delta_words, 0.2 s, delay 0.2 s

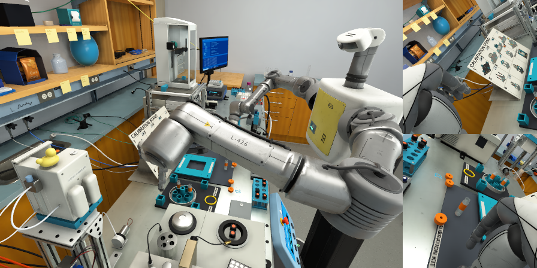R 195 648 1113, 4 100 -8, -51 -5 -86, 14, tips 15 29 134, 16 73 135, 6 46 80, -11 44 71. L -117 380 504, -12 96 24, 44 26 -86, 104, tips 9 10 133, 25 -112 135, 6 -113 135, -11 -113 131. Base. Camera 731, 1 46 89, 100 -3 0

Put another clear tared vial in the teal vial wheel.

R right 70 down 3 away 79 tipaway 8 ccw 9 tipleft 7 open 1t500499501i500499500m500500500r500500500 L right 0t500500500i500500500m500500500 B500500500
